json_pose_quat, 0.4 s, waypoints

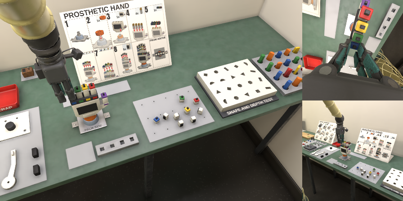R 679 -266 178, 0 0 -100, -95 -30 0, 20. Base. Camera 185 -496 751, 62 -5 -78, -6 -100 2
{"arm": {"position": [0.679, -0.266, 0.178], "rotation": [0.003, 0.807, -0.590, 0.000], "gripper": 0.020}, "base": [0.000, 0.000, 0.000]}

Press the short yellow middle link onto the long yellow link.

{"arm": {"position": [0.680, -0.268, 0.200], "rotation": [0.002, 0.806, -0.591, 0.000], "gripper": 0.031}}
